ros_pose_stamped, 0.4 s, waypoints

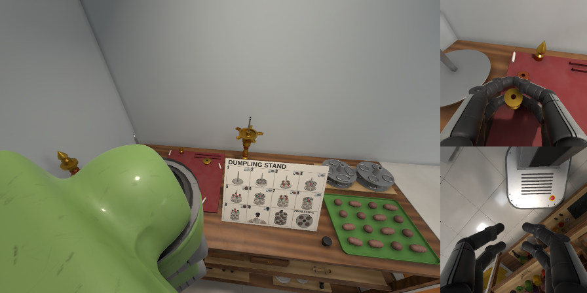R 191 -176 742, 0 0 -100, 0 100 0, 29, tips 18 -23 147, 18 23 146, -18 23 146, -18 -23 147. L 278 787 843, 50 65 -57, 79 -61 0, 0, tips 19 3 146, 18 -7 146, -18 -17 147, -18 16 147. Base. Head 50 42. Camera 84 66 1591, 48 57 -67, 77 -64 0
right_pose: {position: {x: 0.1913, y: -0.1758, z: 0.7422}, orientation: {x: 0.000, y: -1.000, z: 0.000, w: 0.000}}
right_gripper: {position: 0.0294}
right_thumb: {thumb_x: 0.0184, thumb_y: -0.0228, thumb_z: 0.1466}
right_index: {index_x: 0.0184, index_y: 0.0226, index_z: 0.1463}
right_middle: {middle_x: -0.0184, middle_y: 0.0226, middle_z: 0.1463}
right_ring: {ring_x: -0.0184, ring_y: -0.0226, ring_z: 0.1466}
left_pose: {position: {x: 0.2781, y: 0.7870, z: 0.8425}, orientation: {x: -0.795, y: -0.392, z: -0.415, w: 0.203}}
left_gripper: {position: 0.0000}
left_thumb: {thumb_x: 0.0186, thumb_y: 0.0034, thumb_z: 0.1463}
left_index: {index_x: 0.0184, index_y: -0.0074, index_z: 0.1461}
left_middle: {middle_x: -0.0184, middle_y: -0.0166, middle_z: 0.1467}
left_ring: {ring_x: -0.0184, ring_y: 0.0162, ring_z: 0.1465}
base: {forward: 0.0000, left: 0.0000, turn_left: 0.000}
head: {pan: 0.871, tilt: 0.733}

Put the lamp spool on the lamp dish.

right_pose: {position: {x: 0.1913, y: -0.1758, z: 0.7422}, orientation: {x: 0.000, y: -1.000, z: -0.001, w: 0.000}}
right_thumb: {thumb_x: 0.0184, thumb_y: -0.0230, thumb_z: 0.1466}
right_index: {index_x: 0.0184, index_y: 0.0228, index_z: 0.1463}
right_middle: {middle_x: -0.0184, middle_y: 0.0228, middle_z: 0.1463}
right_ring: {ring_x: -0.0184, ring_y: -0.0227, ring_z: 0.1465}
left_pose: {position: {x: 0.2792, y: 0.7871, z: 0.8655}, orientation: {x: -0.797, y: -0.389, z: -0.416, w: 0.201}}
left_thumb: {thumb_x: 0.0186, thumb_y: -0.0070, thumb_z: 0.1411}
left_index: {index_x: 0.0184, index_y: 0.0080, index_z: 0.1387}
left_middle: {middle_x: -0.0184, middle_y: 0.0003, middle_z: 0.1404}
left_ring: {ring_x: -0.0184, ring_y: -0.0004, ring_z: 0.1402}
base: {forward: 0.0001, left: 0.0000, turn_left: 0.000}
